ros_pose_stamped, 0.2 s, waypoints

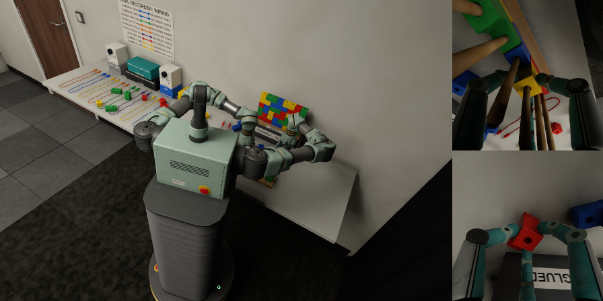R 528 -372 53, 0 0 -100, 66 75 0, 33, tips 0 -23 145, 23 12 146, -23 12 146. L 368 -147 115, 2 0 -100, -96 26 -2, 33, tips 0 23 145, 23 -12 146, -22 -13 146. Base. Camera -638 -219 1069, 72 12 -69, 26 -96 10
right_pose: {position: {x: 0.5279, y: -0.3725, z: 0.0530}, orientation: {x: 0.354, y: 0.935, z: 0.001, w: 0.002}}
right_gripper: {position: 0.0333}
right_thumb: {thumb_x: 0.0000, thumb_y: -0.0228, thumb_z: 0.1453}
right_index: {index_x: 0.0226, index_y: 0.0119, index_z: 0.1457}
right_middle: {middle_x: -0.0228, middle_y: 0.0117, middle_z: 0.1458}
left_pose: {position: {x: 0.3680, y: -0.1472, z: 0.1150}, orientation: {x: -0.606, y: 0.795, z: -0.009, w: 0.008}}
left_gripper: {position: 0.0333}
left_thumb: {thumb_x: 0.0000, thumb_y: 0.0225, thumb_z: 0.1453}
left_index: {index_x: 0.0229, index_y: -0.0122, index_z: 0.1459}
left_middle: {middle_x: -0.0222, middle_y: -0.0126, middle_z: 0.1459}
base: {forward: 0.0000, left: 0.0000, turn_left: 0.000}

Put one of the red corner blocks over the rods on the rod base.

right_pose: {position: {x: 0.5281, y: -0.3724, z: 0.0532}, orientation: {x: 0.354, y: 0.935, z: 0.001, w: 0.002}}
right_gripper: {position: 0.0187}
right_thumb: {thumb_x: 0.0000, thumb_y: -0.0161, thumb_z: 0.1430}
right_index: {index_x: 0.0104, index_y: 0.0061, index_z: 0.1404}
right_middle: {middle_x: -0.0100, middle_y: 0.0069, middle_z: 0.1410}
left_pose: {position: {x: 0.3677, y: -0.1471, z: 0.1059}, orientation: {x: -0.606, y: 0.795, z: -0.009, w: 0.009}}
left_gripper: {position: 0.0186}
left_thumb: {thumb_x: 0.0000, thumb_y: 0.0183, thumb_z: 0.1432}
left_index: {index_x: 0.0079, index_y: -0.0092, index_z: 0.1399}
left_middle: {middle_x: -0.0072, middle_y: -0.0094, middle_z: 0.1399}
base: {forward: -0.0001, left: 0.0000, turn_left: 0.000}
